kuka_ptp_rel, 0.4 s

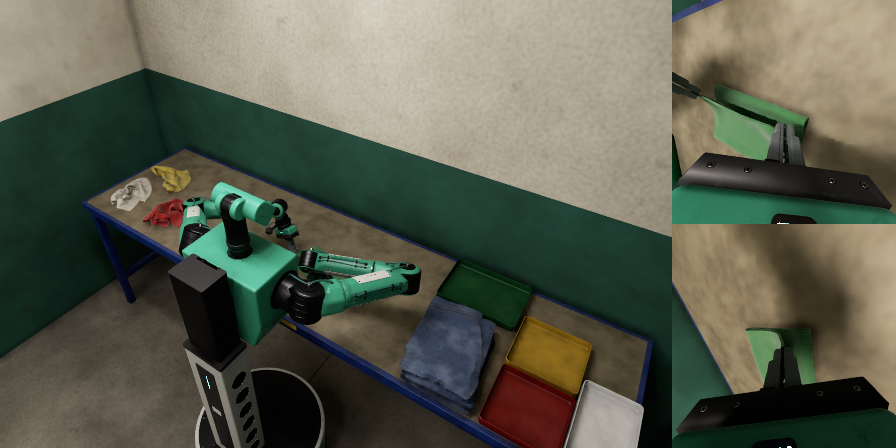R joints 76 29 -99 137 41 -104 27, 423 -89 80, 52 -9 -85, -83 15 -53, 3. L joints 59 51 -68 118 90 -76 52, 467 137 83, -12 -45 -89, 14 88 -46, 3. Torso joints 606. Base. Camera -679 -877 1470, 64 44 -63, 57 -82 0

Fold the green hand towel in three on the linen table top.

R: PTP_REL {A1 -2.66, A2 -1.14, A3 -3.36, A4 -0.91, A5 -4.86, A6 -0.22, A7 1.44}
R: GRIP(5.1)
L: PTP_REL {A1 -3.19, A2 0.84, A3 -0.98, A4 0.45, A5 -3.40, A6 3.55, A7 -1.59}
L: GRIP(5.7)
